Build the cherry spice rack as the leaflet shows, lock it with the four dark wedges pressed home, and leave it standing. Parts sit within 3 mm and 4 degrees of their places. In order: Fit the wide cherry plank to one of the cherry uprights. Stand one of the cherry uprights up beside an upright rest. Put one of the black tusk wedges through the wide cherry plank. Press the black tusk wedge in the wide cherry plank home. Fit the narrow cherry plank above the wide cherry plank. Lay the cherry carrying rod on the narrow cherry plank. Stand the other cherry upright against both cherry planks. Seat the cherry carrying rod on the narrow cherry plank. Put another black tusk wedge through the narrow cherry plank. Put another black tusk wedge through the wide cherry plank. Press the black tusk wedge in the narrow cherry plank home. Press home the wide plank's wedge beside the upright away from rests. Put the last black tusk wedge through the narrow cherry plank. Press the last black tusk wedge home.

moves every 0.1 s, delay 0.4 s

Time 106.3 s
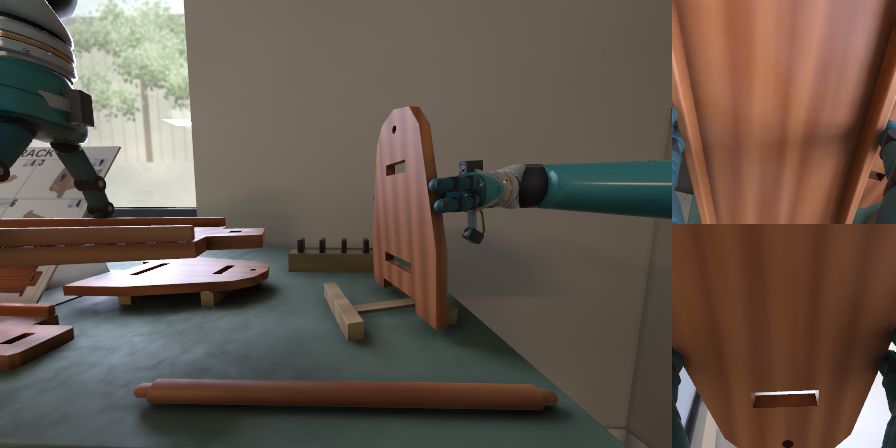C506 R523497331403508475525500403126t500419642i512580643m488575645e620496283 L426505306500600500474500597126t500576645i512422644m488422644e371445256 E491506

R501501500 L518505504
R501502500499500502500 L521506505
R501503499499500502500 L523506505
R501503499500500502500 L524506506501500499500
R501503499 L524506506
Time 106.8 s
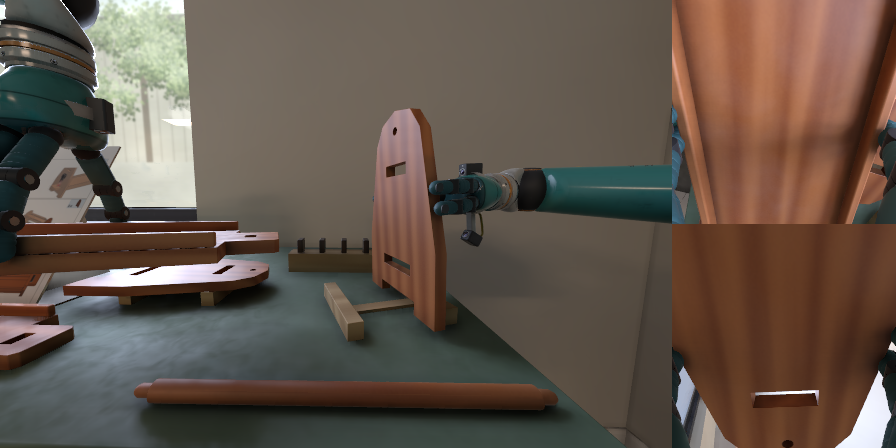C506 R523497331404505474526501403126t500419642i512580643m488575645e619498283 L432507308500600500474500597126t500576645i512422644m488422644e375446262 E491506

R500503500 L524507506e516499519
R499503500 L524506506
R499502500 L524506506
R500502499 L523506505
L522506505501501500500
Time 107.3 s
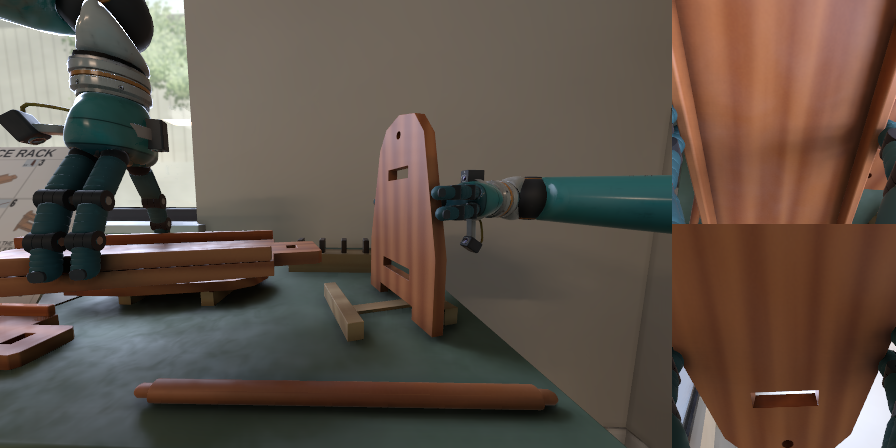C506 R524499331403503474526501403126t500419642i512580643m488575645e619500282 L445511311500600501474500597126t500576645i512422644m488422644e382447273 E491506

L522506506
L521506506
L519505505
L516504503
L513503502
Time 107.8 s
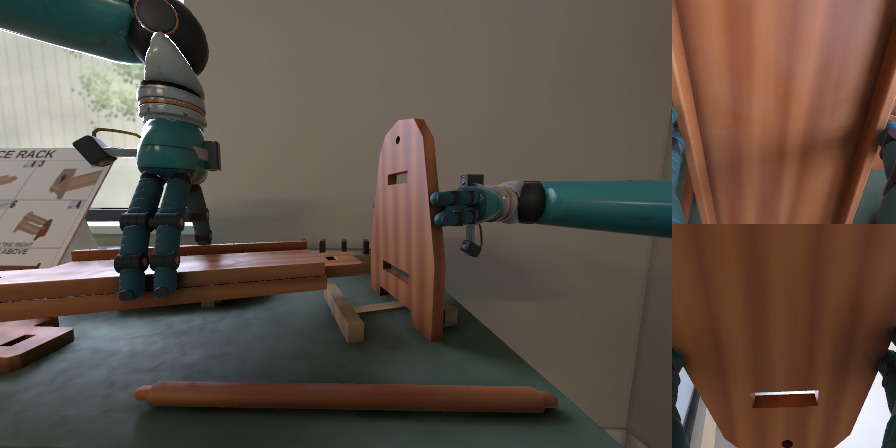C506 R523500331403503474526501403126t500419642i512580643m488575646e618501282 L457516314500600501475499597126t500576645i512422644m488422644e391449282 E491506

L509502502
L506500501
L503499500
hold
hold
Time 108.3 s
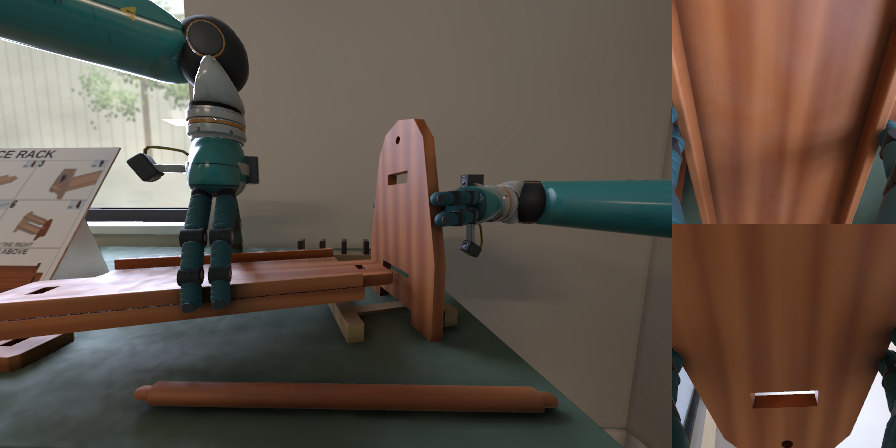C506 R523501331403503474526501403126t500419642i512580643m488575646e618501282 L466519316500600501475499597126t500576645i512422644m488422644e398451287 E491506

hold
hold
hold
L500498501
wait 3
L502499500
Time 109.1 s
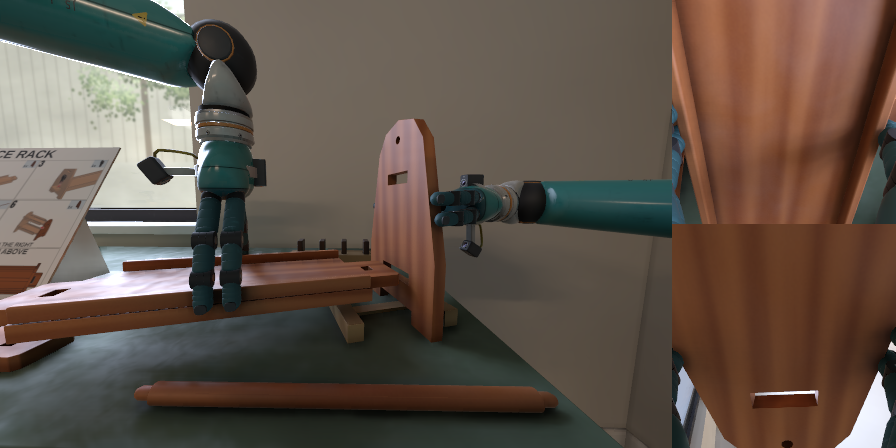C506 R523501331403503474526501403126t500419642i512580643m488575646e618501282 L467519316500600501475499597126t500576645i512422644m488422644e398451288 E491506

Ri500480506 L504499500500499500500
L505499501e505497502
L505499502
L505499501
L504498500501500499500
hold
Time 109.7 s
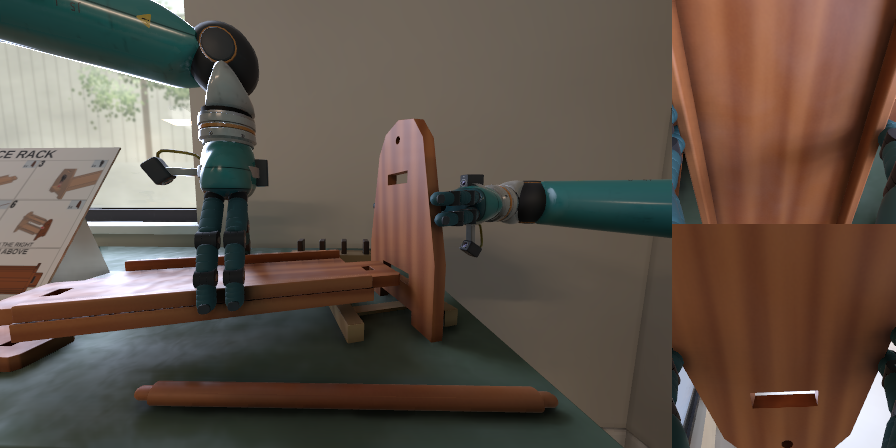C506 R523501331403503474526501403126t500419642i512579643m488575646e619501282 L468519317500600501474499597126t500576645i512422644m488422644e400450289 E491506

L500499500
hold
hold
L500499500
hold
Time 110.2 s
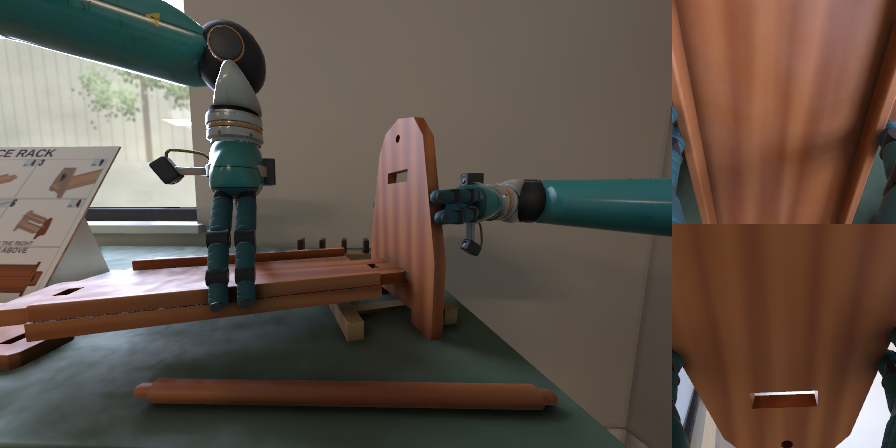C506 R523500331403503474526500403126t500419642i512579643m488575646e619500282 L470519317501600502474498597126t500576645i512422644m488422644e401450289 E491506

L500499500
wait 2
L500499500
hold
L502499500
L503499500
L503499501
L503499501
hold
L502498500
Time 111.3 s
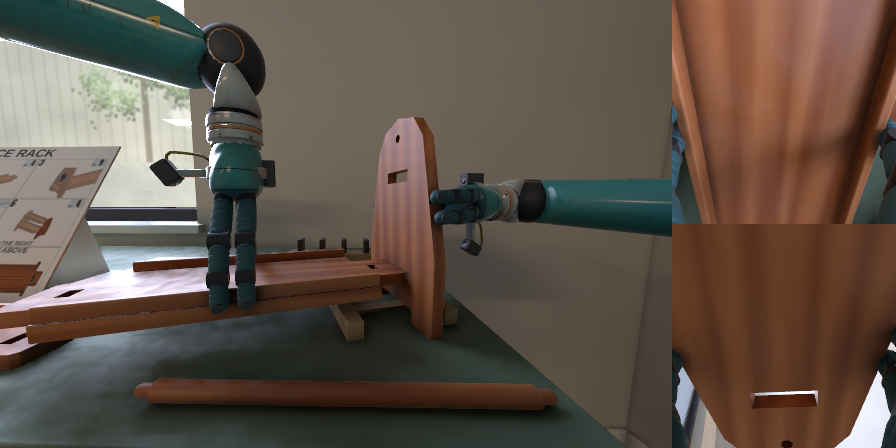C506 R523500331403503474526500403126t500419642i512579643m488575646e619500282 L470520318501600502474498597126t500576645i512422644m488422644e401450290 E491506

Rt500530509i500481507m500477506
hold
hold
L502499500
L504499500
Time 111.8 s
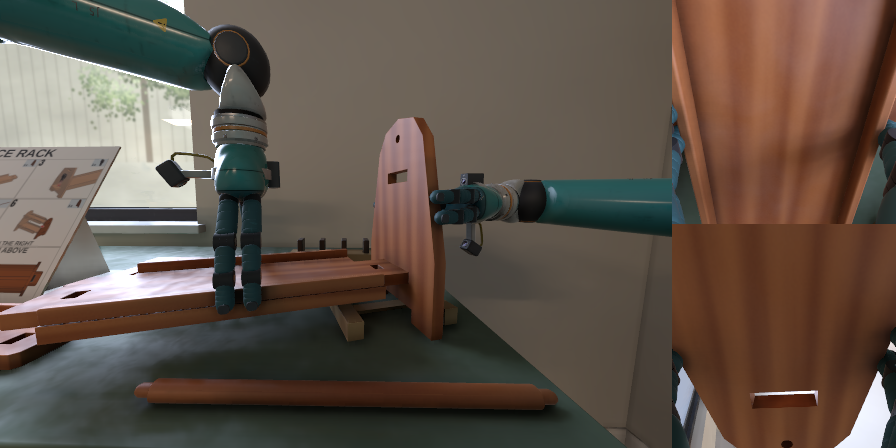C506 R523500331403503474526500403126t500419642i512579643m488575646e619500282 L472520318501600502474498597126t500576645i512422644m488422644e402450290 E491506

L507499501
L509498502
L510498503
L510498502
L508498502
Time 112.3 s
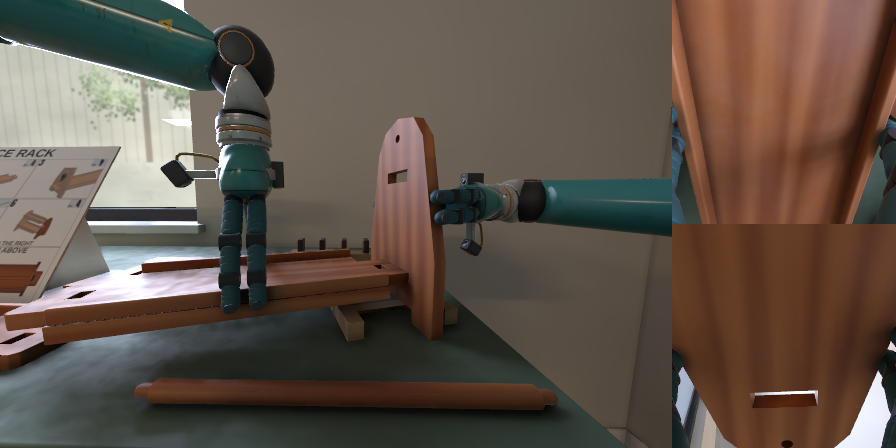C506 R523500331403503474526500403126t500419642i512579643m488575646e619500282 L474520318501600502474498597126t500576645i512422644m488422644e403450291 E491506

L505498501
hold
L501498500i500515505m500529508
hold
hold
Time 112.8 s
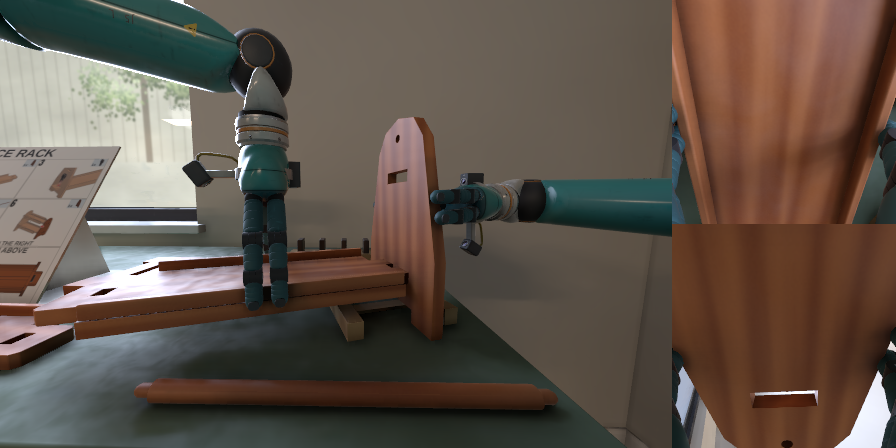C506 R523500331403503474526500403126t500419642i512579643m488575646e619500282 L478520319501600502474498597126t500576645i512422644m488422644e408451293 E491506

L501499500
L502499500
L505499501
L507499502
L508498502
L508498502
L508499502
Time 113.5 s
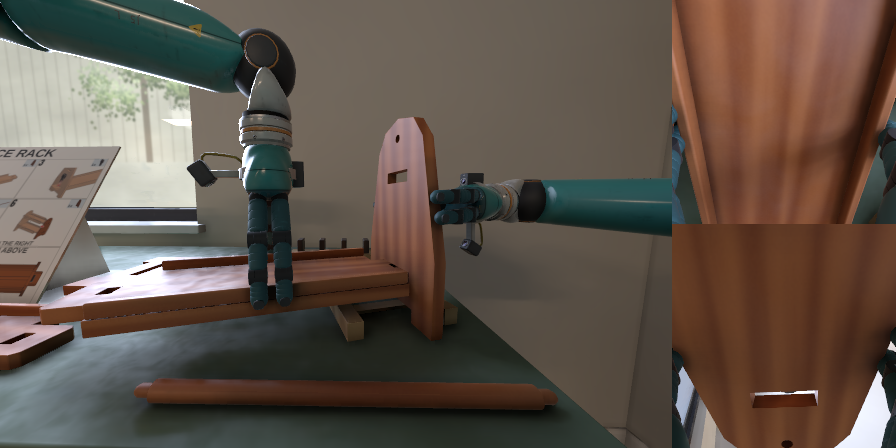C506 R523500331403503474526500403126t500419642i512579643m488575646e619500282 L479520320501600502474498597126t500576645i512422644m488422644e409451293 E491506

L507499502
L505499501
L503498500
hold
Rt500531509i500482506
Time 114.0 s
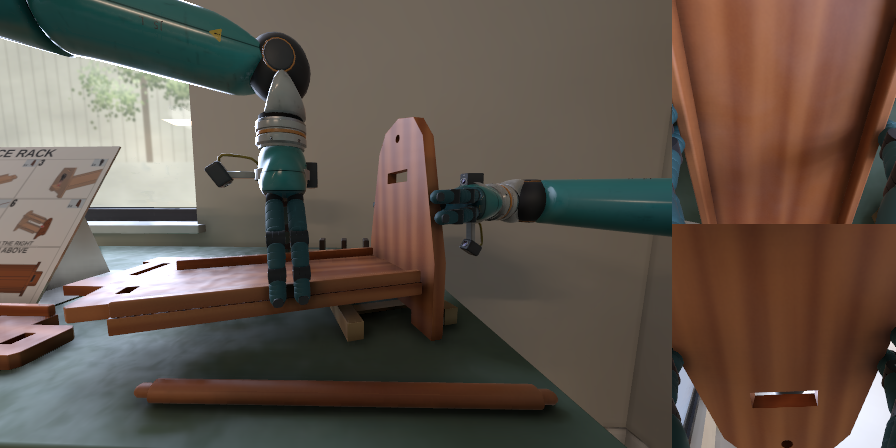C506 R523500331403503474526500403126t500419642i512580643m488575646e619500282 L483520321501600502474498597126t500576645i512422644m488422644e413451295 E491506

L502499500
hold
Rt500523508i500486505m500483505
Rt500507503i500495502m500494502
Rt500499500i500501500m500501500 L501499500
Rt500498500i500502499m500502500
R500501500t500498499i500503498m500503499
R502500501t500498498i500504497m500503498
R506500502t500491492i500512492m500512492
R511500503t500489490i500514491m500514490
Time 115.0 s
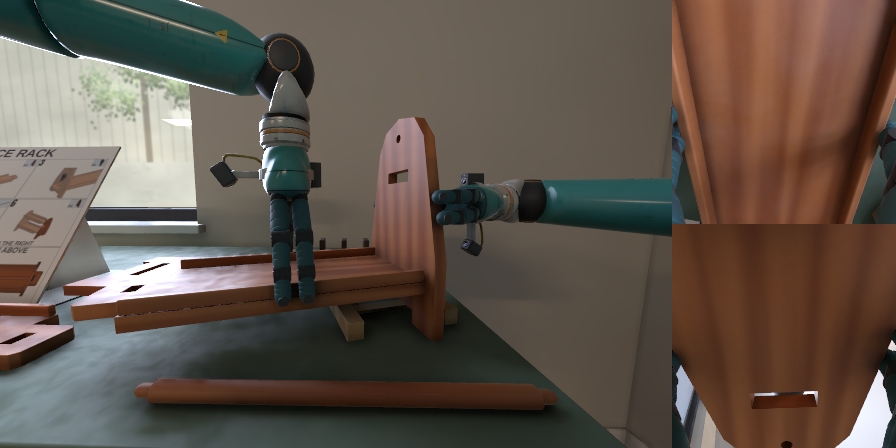C506 R524500331403503474526501403126t500416641i512582642m488577645e619500282 L484520321501600502474498597126t500576645i512422644m488422644e413451295 E491506

R516500505t500493494i500509494m500511492
R518499505i500501499
R518499504t500501501i500497501
R511500503
R504500501
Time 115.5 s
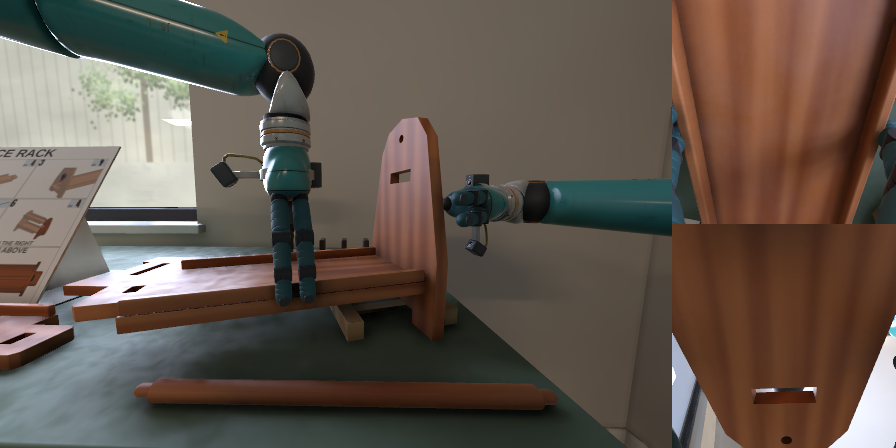C506 R528500333403503474526501403126t500406632i512595634m488590636e619500281 L484520321501600502474498597126t500576645i512422644m488422644e413451295 E491506

hold
hold
R502500504t500503502i500496503m500496503
R504501509t500510508i500488508m500488508
R506503515t500510508m500488509
R506504520500501499500t500510508i500489508m500488508
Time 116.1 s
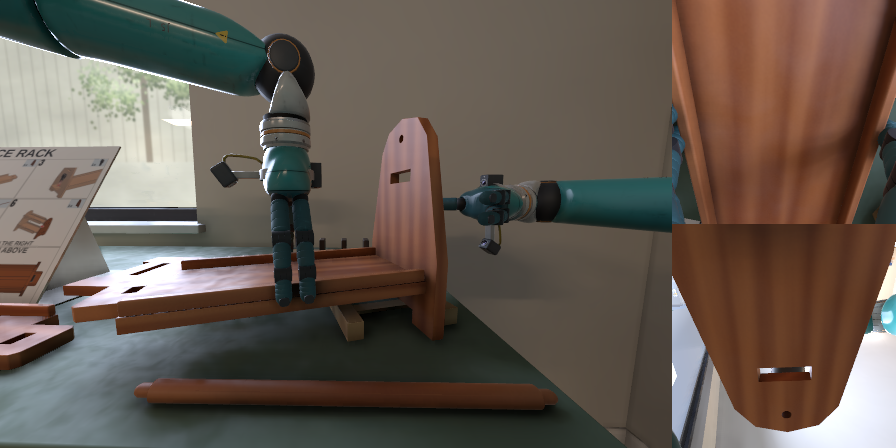C506 R533500334403503474526501403126t500407633i512592635m488592635e620499281 L484520321501600502474498597126t500576645i512422644m488422644e413451295 E491506

R504506526500503498500t500513507i500490506m500488506
R501510530500505497500t500513504i500489504m500486503
R496515534500507495500t500512502i500486502m500488502
R493517537501508493500t500506500i500488500m500488500
R491517538501510492500t500501500i500489500m500488500
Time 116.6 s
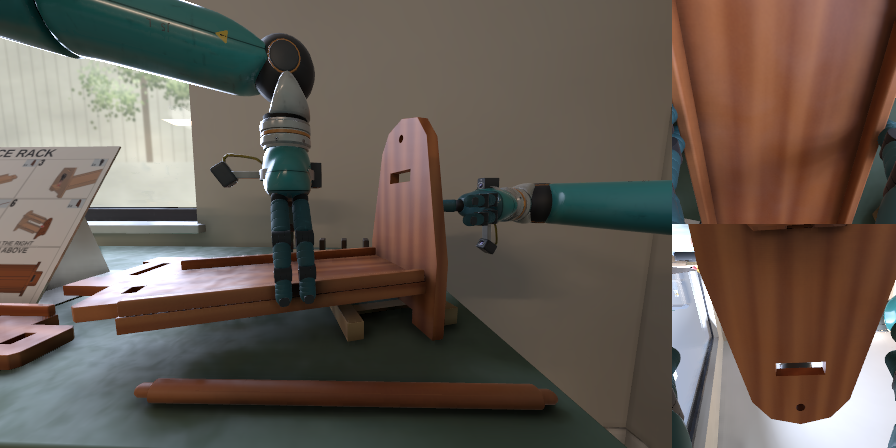C506 R535501341403504475525501403126t500418642i512580644m488579644e616500286 L484520321501600502474498597126t500576645i512422644m488422644e413451295 E491506

R491517537501510492500t500501500i500489500m500488500
R492516533501509493500t500509500i500488500m500488500
R493514530501509493500t500511500i500488500m500488500
R494512526500508494500t500511500i500488500m500488500
R495510521500506495500t500509500i500488500m500488500
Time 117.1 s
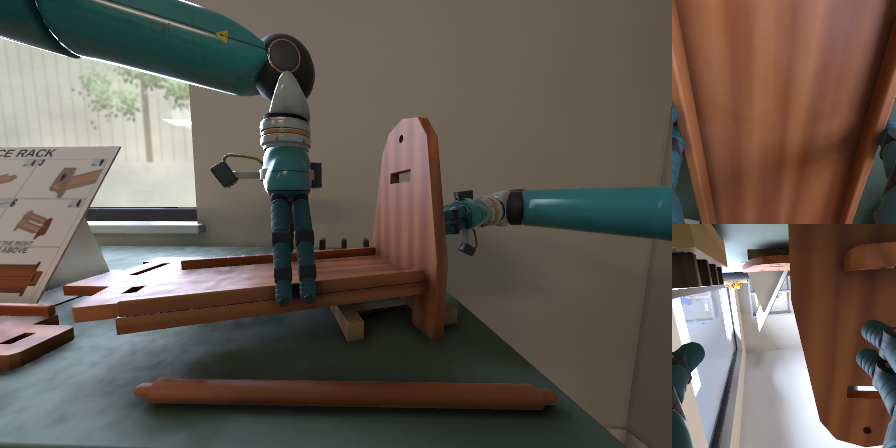C506 R532510361402514489511500401111t500431646i512561647m488559647e606500295 L484520321501600502474498597126t500576645i512422644m488422644e413451295 E491506

R496507515501504497500t500509500i500488500m500488500
R499504510501503498500t500509500i500489500m500495500
R500503505t500510500i500495500m500495500
R500501501t500510500i500496500m500496500
Rt500510500
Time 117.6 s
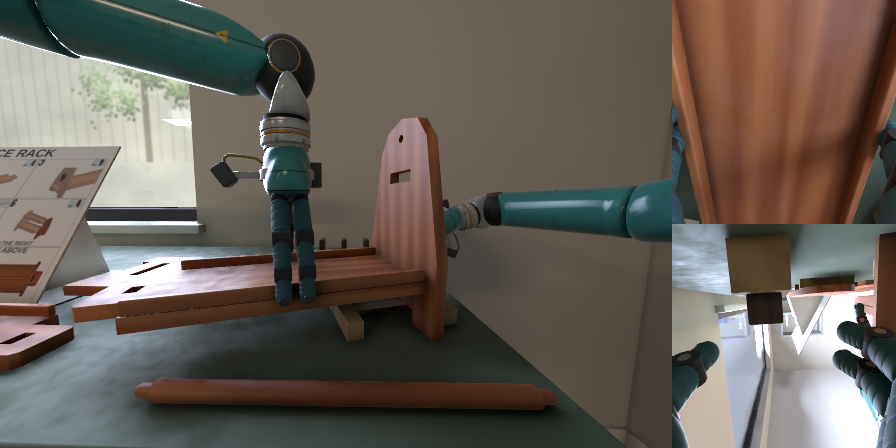C506 R529517376403525502498500400076t500447646i512541647m488539647e599499301 L484520321501600502474498597126t500576645i512422644m488422644e413451295 E491506

Rt500510500
Rt500505499i500493499m500494499
Rt500502500i500499500m500499500
R498500500t500506499i500496500m500497500
R495502500t500502500i500502500m500502500
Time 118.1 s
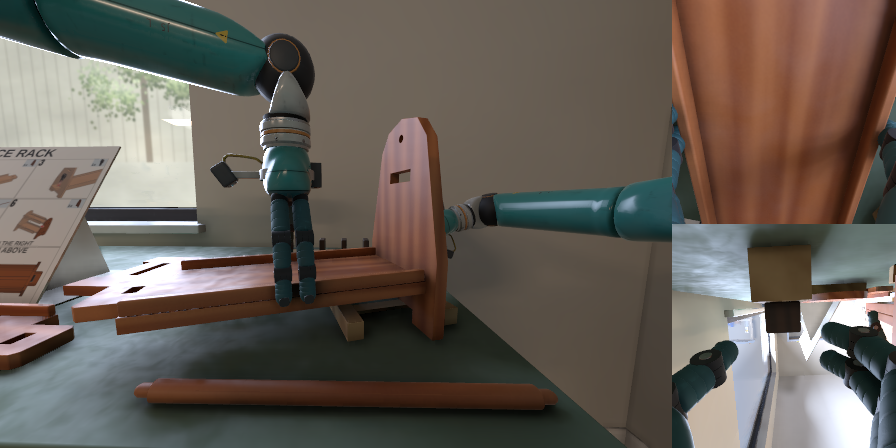C506 R529518377403526504496501400057t500460646i512534647m488534647e599499301 L484520321501600502474498597126t500576645i512422644m488422644e413451295 E491506

R490504500i500502500m500502500
R485505500
R483506500499500500500
R482506500
R485505500
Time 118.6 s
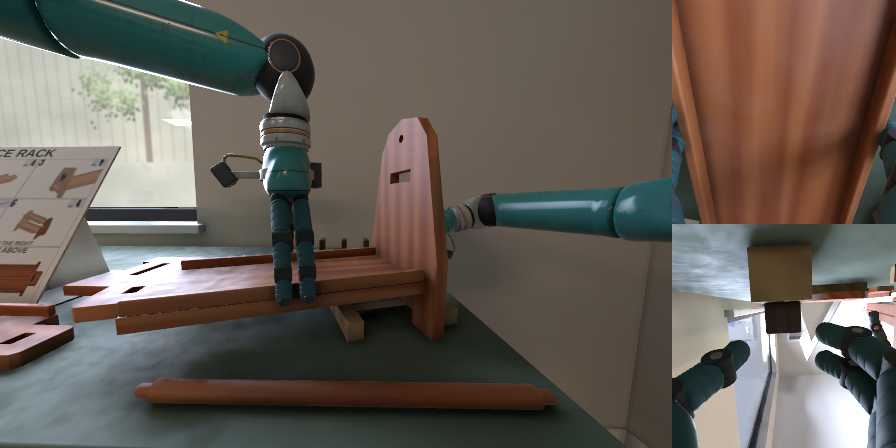C506 R527519377403526504496501400047t500467645i512531646m488531646e598500302 L484520321501600502474498597126t500576645i512422644m488422644e413451295 E491506

R489503500
R493502500
hold
hold
hold
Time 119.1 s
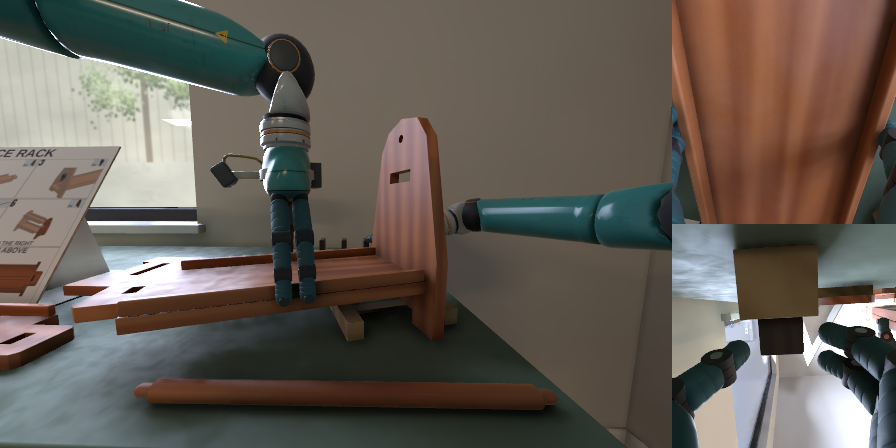C506 R519522377403526503496500400049t500466645i512533646m488533646e594501303 L484520321501600502474498597126t500576645i512422644m488422644e413451295 E491506

hold
hold
R501500500
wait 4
R500501500
hold
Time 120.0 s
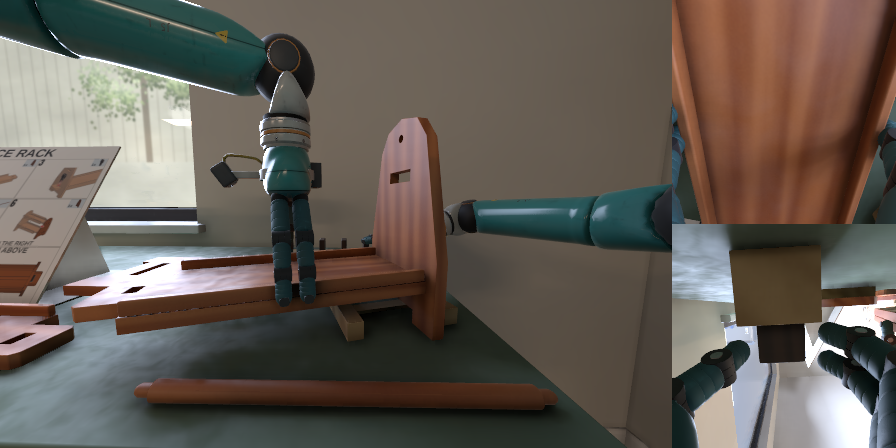C506 R518522377403526503496500400049t500466645i512533646m488533646e594502303 L484520321501600502474498597126t500576645i512422644m488422644e413451295 E491506

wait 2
Rt500505500i500495500m500495500
hold
Rt500505500i500495500
Rt500505500i500495500m500495500
Rt500505500i500495500m500495500
Rt500505500i500495500
Rt500505500i500495500m500496500
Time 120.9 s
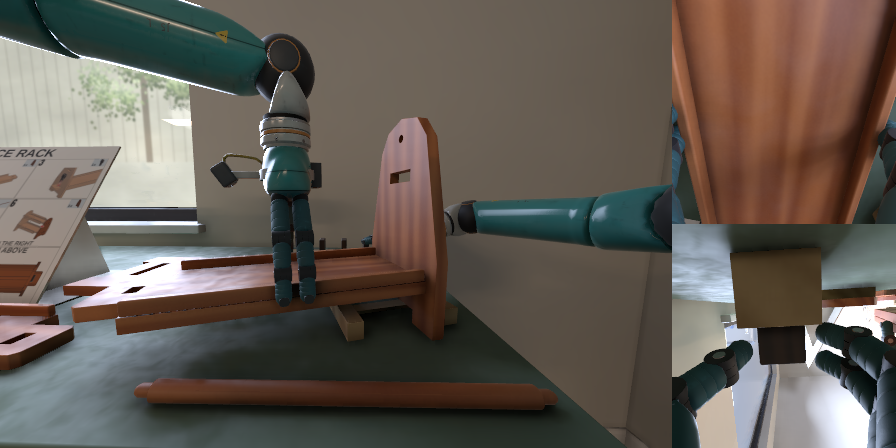C506 R518522377403526503496500400041t500470645i512528646m488529646e594502303 L484520321501600502474498597126t500576645i512422644m488422644e413451295 E491506

Rt500499500i500495500m500496500
Rt500501500i500499500m500499500
Rt500507498i500497499m500497499
Rt500513496i500494498m500495498
Rt500515495i500491497m500491497
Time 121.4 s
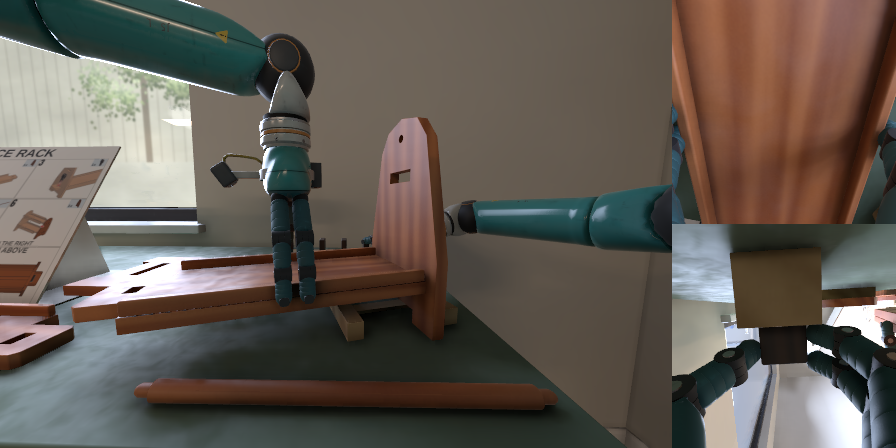C506 R518522377403526503496500400031t500475646i512523647m488524647e594502303 L484520321501600502474498597126t500576645i512422644m488422644e413451295 E491506

Ri500490497
R500499500i500489497m500490498
R500498500
R500496500
R499494500
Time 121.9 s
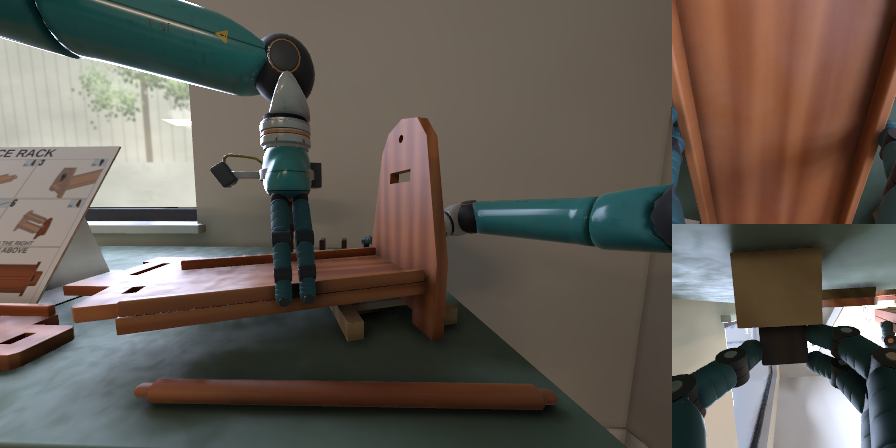C506 R518522377403526503496500400029t500477645i512523647m488523646e594502303 L484520321501600502474498597126t500576645i512422644m488422644e413451295 E491506

R499492500
R500491500
R500490500
R500489500
R500488500
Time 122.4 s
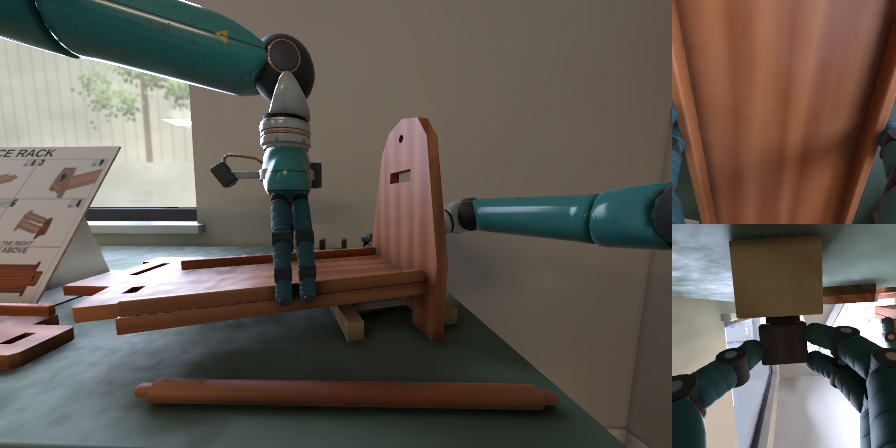C506 R518520378403526503496500400029t500477645i512523647m488523647e594501304 L484520321501600502474498597126t500576645i512422644m488422644e413451295 E491506

R500488500
R500489500
R500490500
R500491500
R500492500
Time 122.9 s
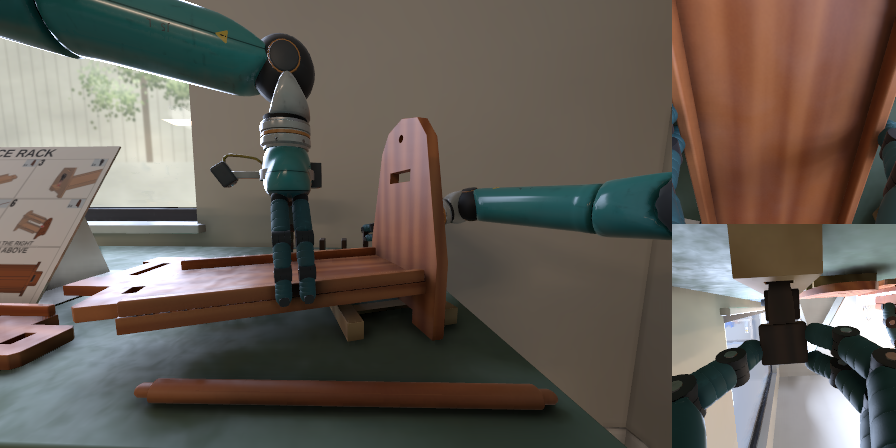C506 R518514378403526503496500400029t500477645i512523647m488523647e596498304 L484520321501600502474498597126t500576645i512422644m488422644e413451295 E491506

R500494500
R500496499
R501498499
hold
hold
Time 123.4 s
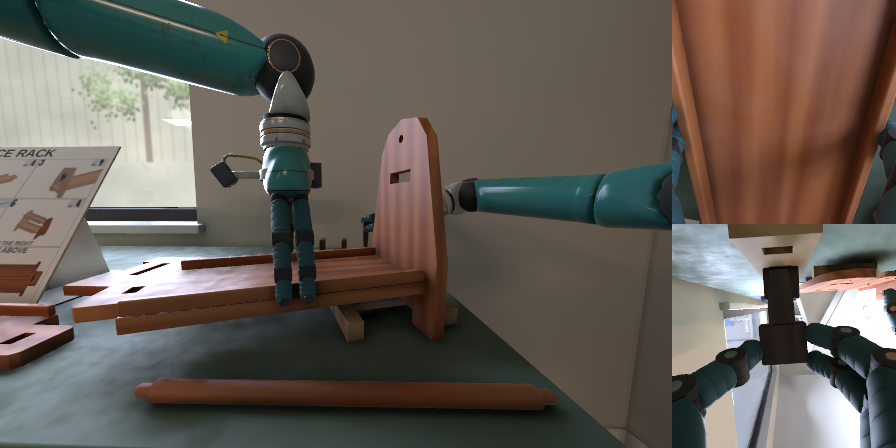C506 R517509378403526503496500400029t500477645i512523647m488523647e596496304 L484520321501600502474498597126t500576645i512422644m488422644e413451295 E491506

R500500500
hold
R501499500
R503497500
R506493500
R508490499
R509490495500499500500
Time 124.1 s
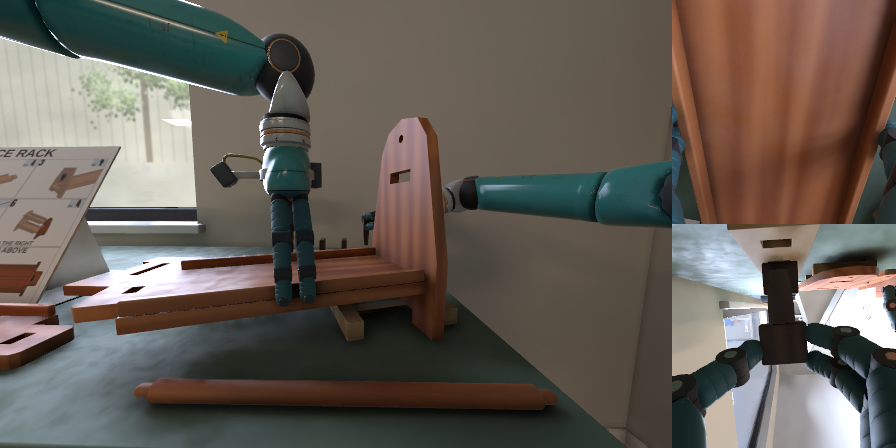C506 R518509377403526503496500400029t500477645i512523647m488523647e597496304 L484520321501600502474498597126t500576645i512422644m488422644e413451295 E491506

R511492490500497501500
R512495484500495501500
R512497478500494501500
R511499474499493502500
R510501471499492502500
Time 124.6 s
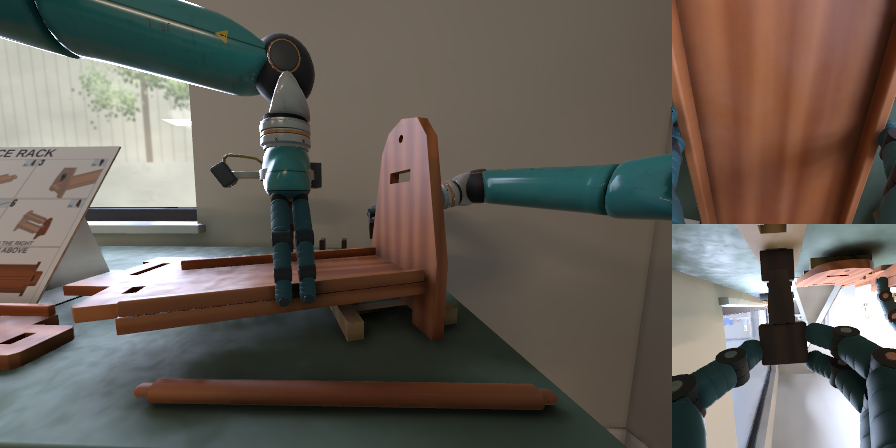C506 R523504375403525501499500400029t500477645i512523647m488523647e600494303 L484520321501600502474498597126t500576645i512422644m488422644e413451295 E491506

R509501472500492502500
R510501472499492502500
R510500472499492502500
R509499472499491502500
R508499472500492502500
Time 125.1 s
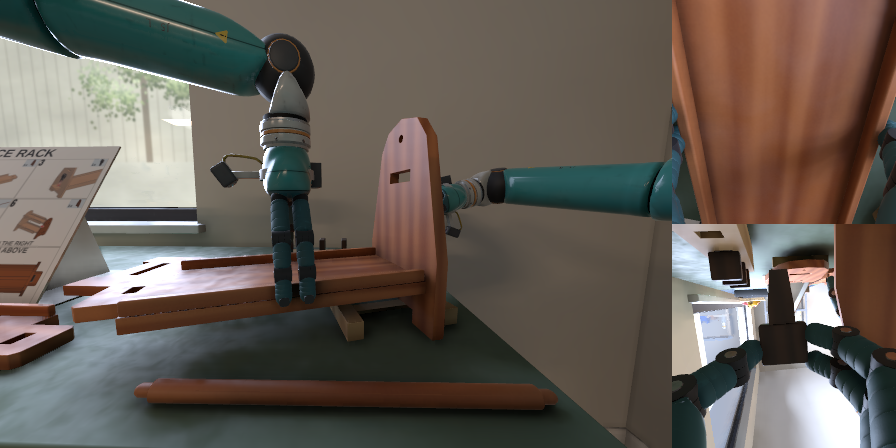C506 R528504361403523489511499401029t500477645i512523647m488523647e608495297 L484520321501600502474498597126t500576645i512422644m488422644e413451295 E491506

R505501472500494501500
R502502472499495501500m500490497 Lt500472507m500530508
R497502474e512497487
R495503478
R495503482
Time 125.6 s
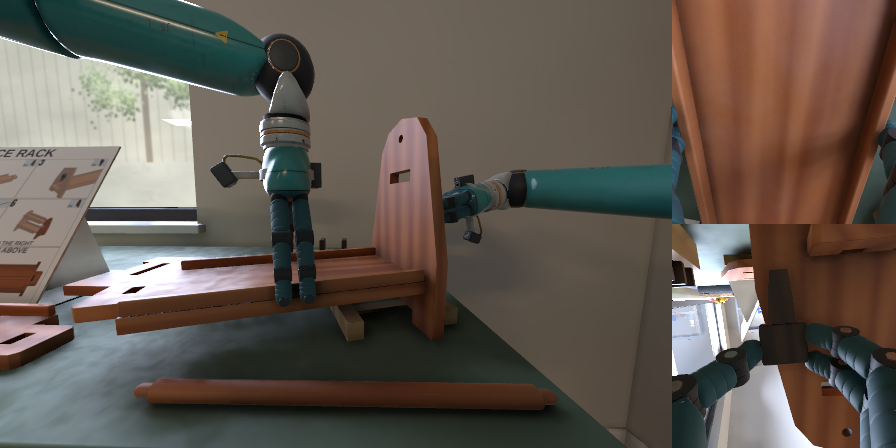C506 R532504346405520476524499403029t500477645i512523647m488523647e614495290 L484520321501600502474498597126t500576645i512422644m488422644e413451295 E491506

R496503487
R497502491
R498501494
hold
hold
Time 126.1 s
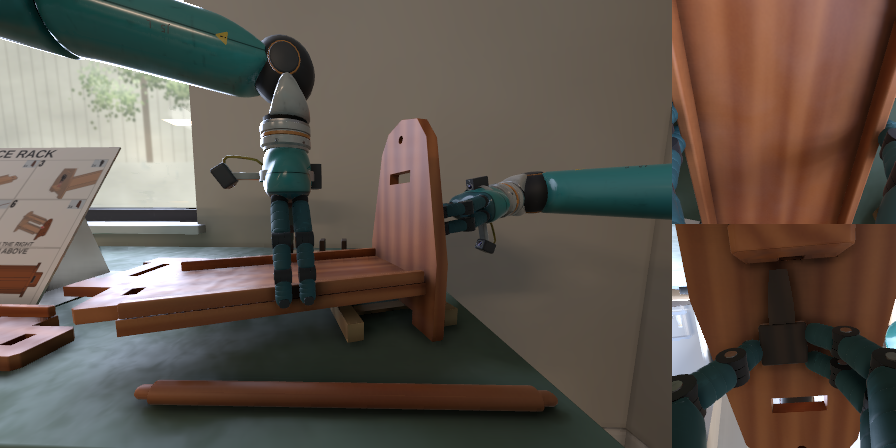C506 R530506335405519474526498404029t500477645i512523647m488523647e620495284 L484520321501600502474498597126t500576645i512422644m488422644e413451295 E491506

hold
R499500500
R498501499
R498502498
R498503498500500499500
R499503499t500512497
R499503499
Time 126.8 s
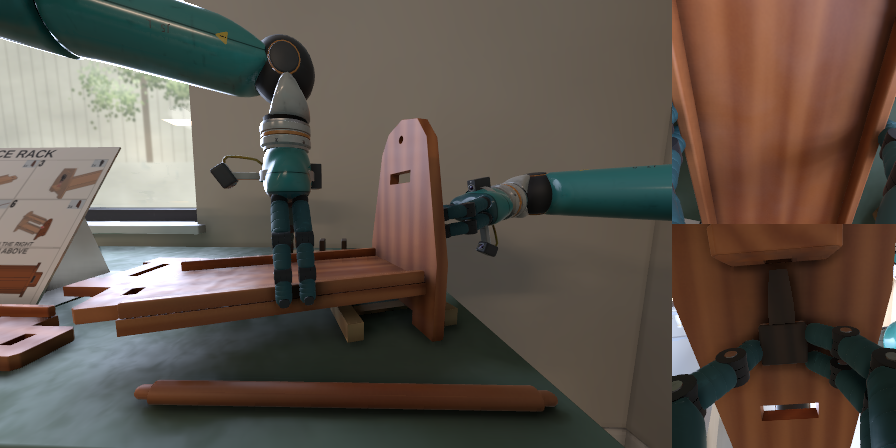C506 R529506333405519474526498404029t500477645i512523647m488523647e620495283 L484520321501600502474498597126t500576645i512422644m488422644e413451295 E491506

R500505500
R500507500
R499507500
R499506499
hold
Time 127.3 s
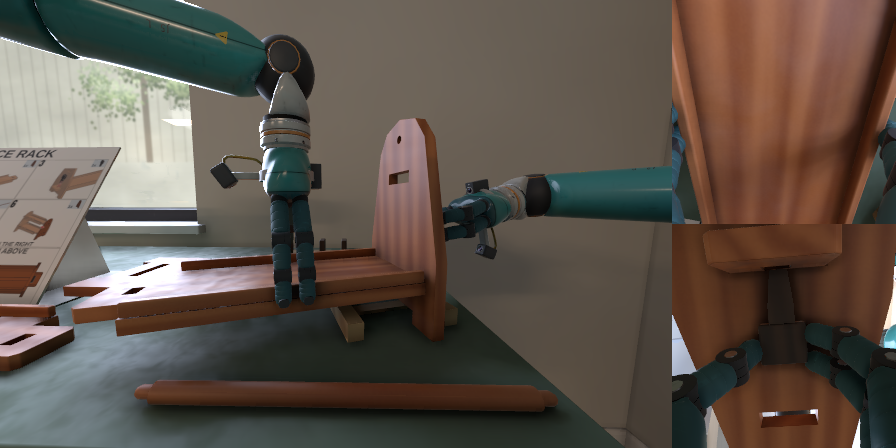C506 R529508333406520474526498404029t500476646i512522647m488523646e620495283 L484520321501600502474498597126t500576645i512422644m488422644e413451295 E491506

R500501500
hold
hold
R500502500
R499503499
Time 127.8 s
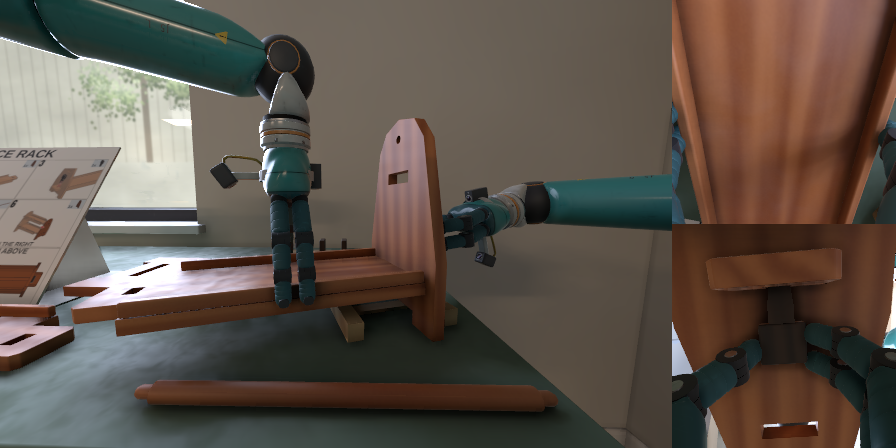C506 R529511333406520474527498404029t500476646i512522647m488523646e620496283 L484520321501600502474498597126t500576645i512422644m488422645e413451295 E491506

R499505499
R500505500
R500505500
R500503500
hold
hold
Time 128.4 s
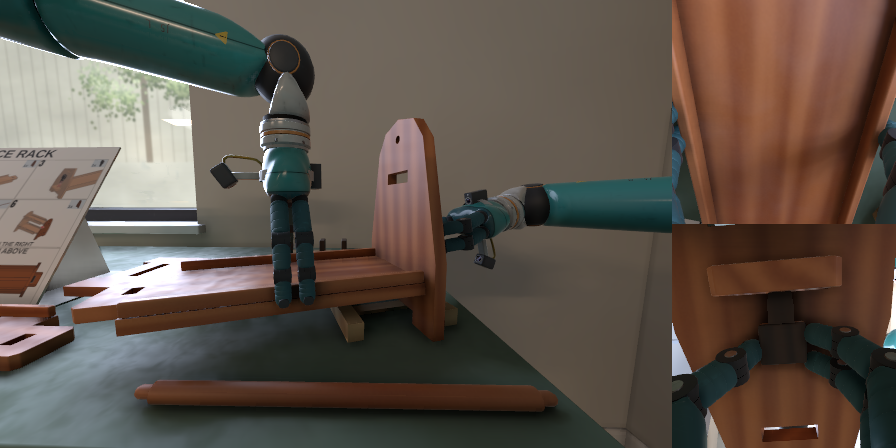C506 R528512333406520474527498404029t500476646i512522647m488523646e619497283 L484520321501600502474498597126t500576645i512422644m488422645e413451295 E491506

hold
Rt500507498i500495498m500495498
Rt500500499i500499500m500499500
Rt500498500i500502500m500502500
Rt500498500i500503500m500503500
Rt500497500i500504500m500505500
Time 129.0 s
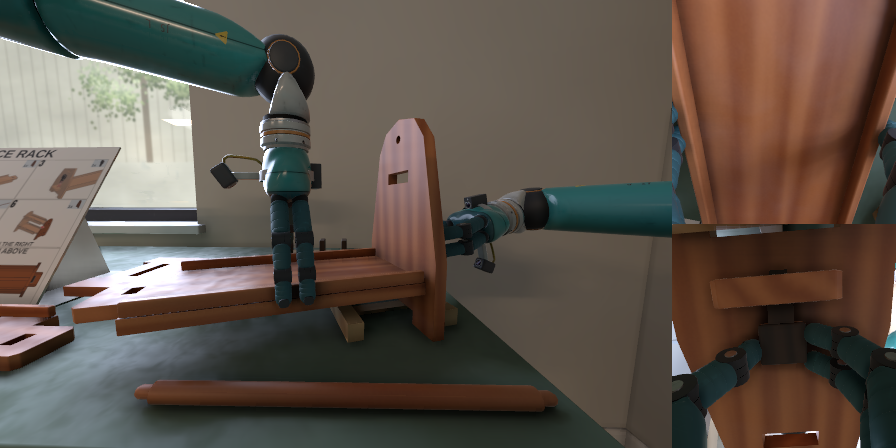C506 R529513333406519474527498404029t500476646i512522647m488523646e619498283 L484520321501600502474498597126t500576645i512422644m488422645e413451295 E491506

Rt500492500i500508500m500509501
Rt500491500i500509500m500513501
Rt500494500m500513501
Rm500510500
Rm500507500
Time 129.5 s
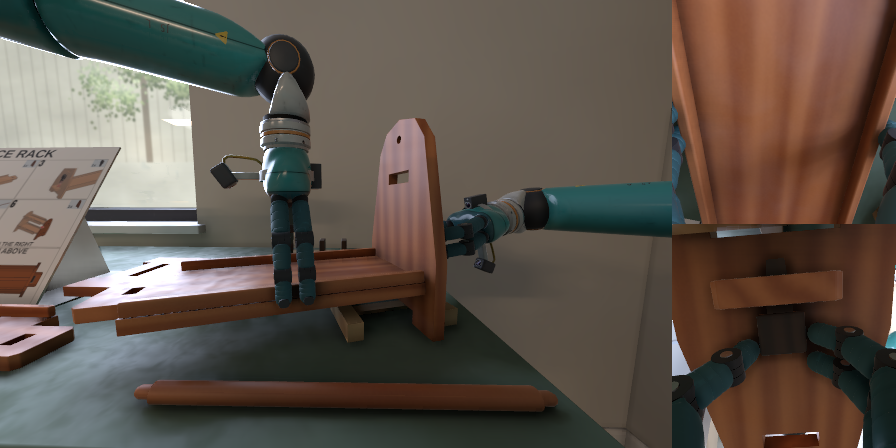C506 R529513333406520474526498404038t500471646i512527647m488526646e619498283 L484520321501600502474498597126t500576645i512422644m488422645e413451295 E491506

hold
Rm500502500
R501500500
R502500500m500499500
R505499501
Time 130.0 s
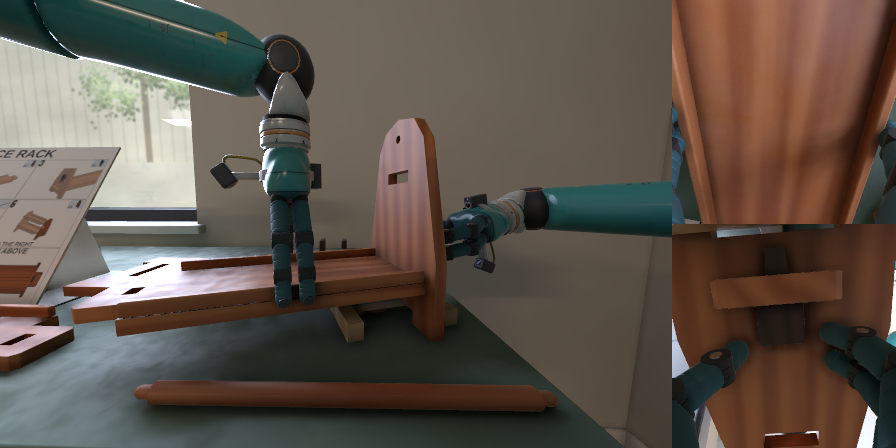C506 R529513333406520474527498404054t500465646i512534647m488539646e619498283 L484520321501600502474498597126t500576645i512422644m488422645e413451295 E491506

R508498502m500496500
R507498502m500495500
hold
R501500500
hold
hold
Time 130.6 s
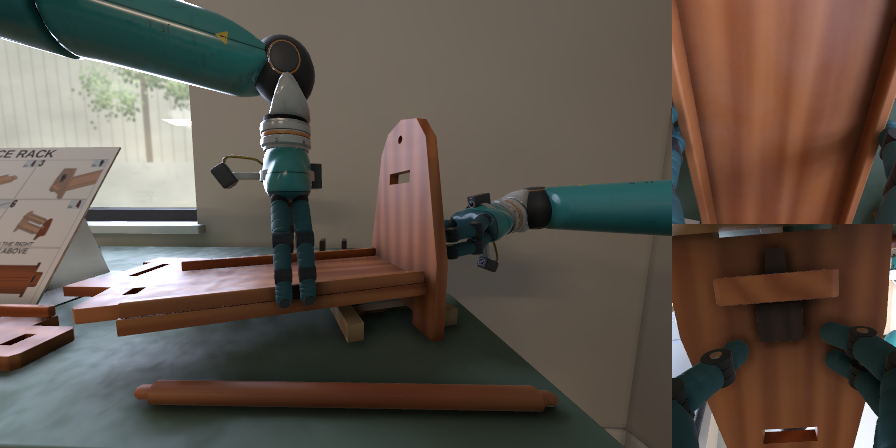C506 R531513333406520474526498404053t500465646i512534647m488537646e620497282 L484520321501600502474498597126t500576645i512422644m488422645e413451295 E491506

R501497500
R501493500
R501491501
R501492501
hold
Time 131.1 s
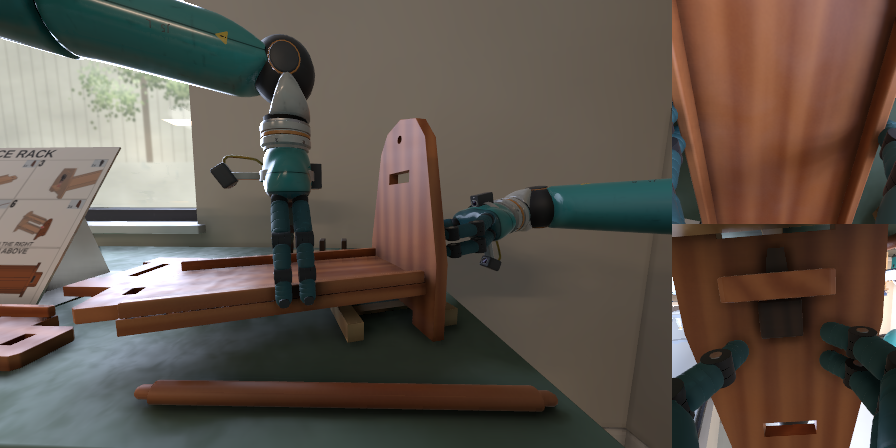C506 R532512334406520474526498404052t500465646i512534647m488534647e620497282 L484520321501600502474498597126t500576645i512422644m488422645e413451295 E491506

hold
R500499500
hold
hold
hold
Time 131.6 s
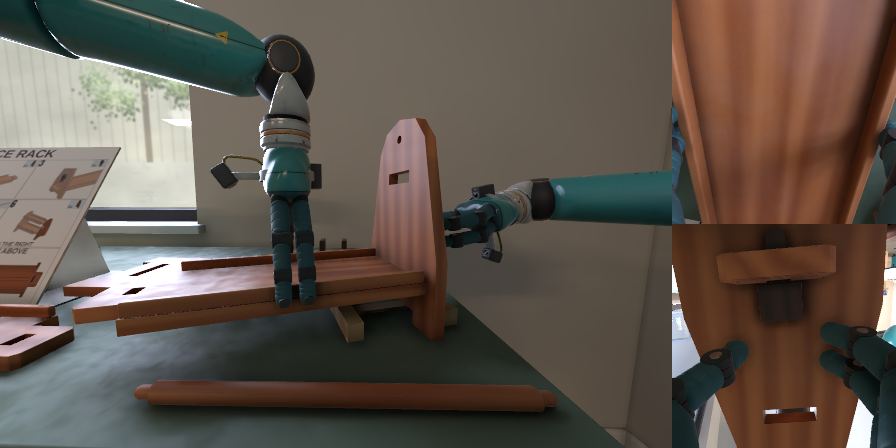C506 R532509334406520474526498404052t500465646i512534647m488534647e620495282 L484520321501600502474498597126t500576645i512422644m488422645e413451295 E491506

Rt500504501i500499501m500498501
Rt500522503i500495504m500493503
Rt500544500i500490508m500484508
Rt500560490i500481507m500479508
Rt500555481i500479504m500480505
Ri500486501m500486501
Ri500491500
Rt500512492i500494499m500487497
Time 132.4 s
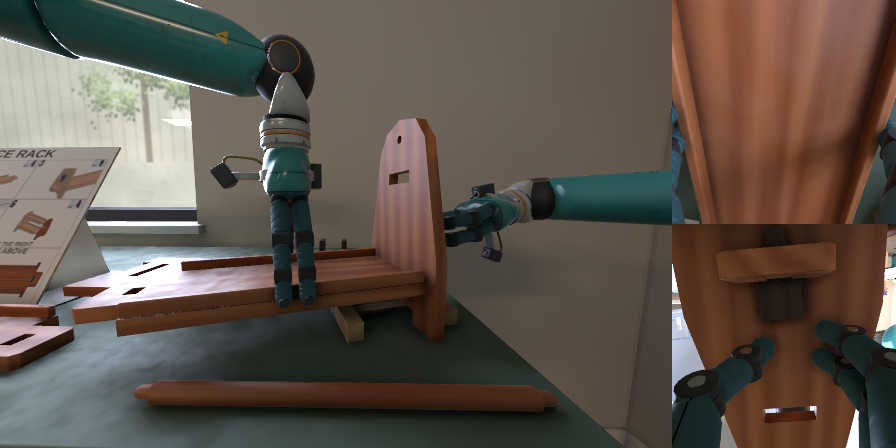C506 R532509334406520474526498404004t500504648i512527654m488524655e620495282 L484520321501600502474498597126t500576645i512422644m488422645e413451295 E491506

Rt500507495i500479489m500479490
Rt500494500i500482475m500482473
Rt500484502i500488458m500486457
Rt500482502i500494461m500495457
Rt500482504i500499474m500501472
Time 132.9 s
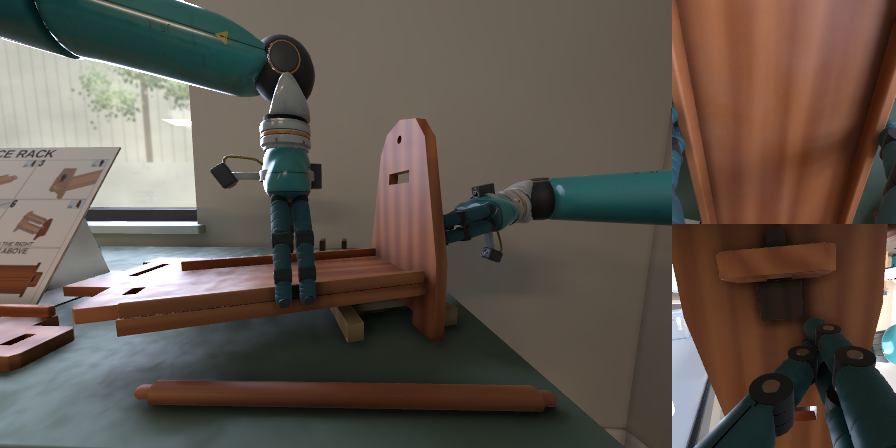C506 R532509334406520474526498404000t500519644i512518654m488517655e620495282 L484520321501600502474498597126t500576645i512422644m488422645e413451295 E491506

Rt500478511i500497481m500500484
Rt500477515i500496485m500498488
Rt500476517
Rt500495502i500497501m500497501
Ri500500502m500501502
